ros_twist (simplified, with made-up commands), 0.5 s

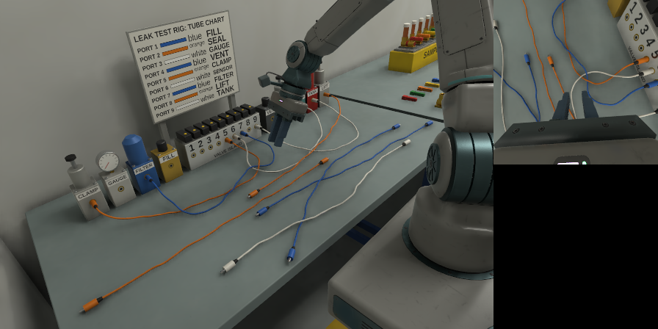R 523 -26 947, 12 42 -90, 96 -27 1, 23. Base. Camera -41 506 1353, 68 -51 -52, -65 -75 -12

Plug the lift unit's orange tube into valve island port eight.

twist: {linear: {x: -0.061, y: 0.205, z: -0.060}, angular: {x: -0.03, y: 0.00, z: 0.52}}
gripper: {position: 0.023}
cmd_vel: {linear: {x: 0.000, y: 0.000}, angular: {z: 0.000}}
